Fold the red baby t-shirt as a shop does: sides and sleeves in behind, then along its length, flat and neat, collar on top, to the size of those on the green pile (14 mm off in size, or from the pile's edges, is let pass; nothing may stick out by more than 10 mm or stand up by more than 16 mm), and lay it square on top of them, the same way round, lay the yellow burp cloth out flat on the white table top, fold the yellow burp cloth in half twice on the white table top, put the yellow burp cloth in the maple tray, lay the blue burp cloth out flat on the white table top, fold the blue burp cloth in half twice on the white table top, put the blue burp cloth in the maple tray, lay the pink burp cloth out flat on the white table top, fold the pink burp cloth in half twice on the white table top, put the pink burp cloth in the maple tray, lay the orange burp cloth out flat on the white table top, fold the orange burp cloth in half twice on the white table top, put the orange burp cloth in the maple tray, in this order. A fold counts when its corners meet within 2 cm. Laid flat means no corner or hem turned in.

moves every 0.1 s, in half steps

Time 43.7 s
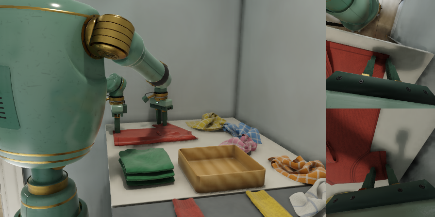C513 R499603596505600504430501572030e494531523 L449603568500600500478500598029e378558565

L500504494
R505504494498500499497 L500504494500500500495
R505504494 L501504493
R505504494500500500495 L501504493500500500496
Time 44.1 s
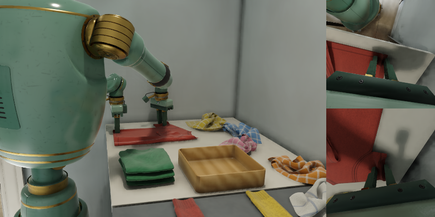C513 R500603595505600504430501572022e495532522 L449603567500600500478500598020e378559565

R506504492 L501504493
R508504494498500499496 L501504493500500500496
L501504493
R504504495500500500496 L500504494500500500497
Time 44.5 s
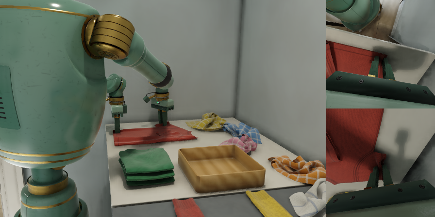C513 R501603594505600504430501572013e497532522 L449603566500600500479500598012e378559564

R505504494 L501504493
R505504494500500500497 L501504493500500503497
R505504494
R505504494 L500504494
